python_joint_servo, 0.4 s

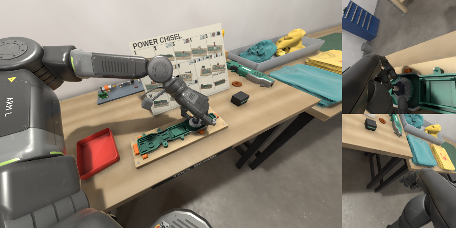R joints 134 86 -67 125 -72 100 -150, 332 -336 204, 0 0 -100, 97 26 0, 96, tips 15 -12 123, 21 106 124, 4 106 125, -13 107 122, -28 104 102. L joints -40 129 56 116 133 -43 -57, 447 120 40, 22 -5 -97, 11 99 -2, 23, tips 17 -20 107, 16 -73 108, 6 -44 75, -10 -40 66, -21 -39 60. Torso joints 157. Base. Head 29 35. Camera 172 41 375, 58 39 -71, 47 -88 -10
right.servo_j([2.343, 1.508, -1.167, 2.181, -1.249, 1.750, -2.622])
right.gripper.move(0.096)
right.move_thumb(0.015, -0.012, 0.123)
right.move_index(0.021, 0.106, 0.124)
right.move_middle(0.004, 0.106, 0.125)
right.move_ring(-0.013, 0.107, 0.122)
right.move_little(-0.028, 0.104, 0.102)
left.servo_j([-0.702, 2.250, 0.974, 2.028, 2.314, -0.743, -0.990])
left.gripper.move(0.023)
left.move_thumb(0.017, -0.020, 0.107)
left.move_index(0.016, -0.073, 0.108)
left.move_middle(0.006, -0.044, 0.075)
left.move_ring(-0.010, -0.040, 0.066)
left.move_little(-0.021, -0.039, 0.060)
torso.move(0.157)
base.move(0.000, 0.000, 0.000)
head.move(0.498, 0.619)

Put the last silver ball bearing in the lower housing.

left.servo_j([-0.674, 2.251, 0.996, 2.015, 2.340, -0.782, -0.982])
left.move_middle(0.006, -0.044, 0.074)
left.move_little(-0.021, -0.040, 0.059)
